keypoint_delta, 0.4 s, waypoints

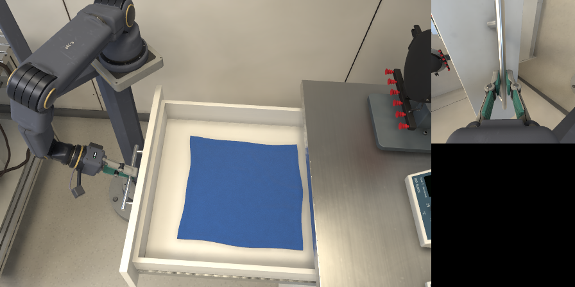R -214 920 511, 87 49 -5, -49 87 3, 11. Camera 1725, 2 83 55, 100 -2 0

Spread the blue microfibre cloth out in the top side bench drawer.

R500501499512480498488520499
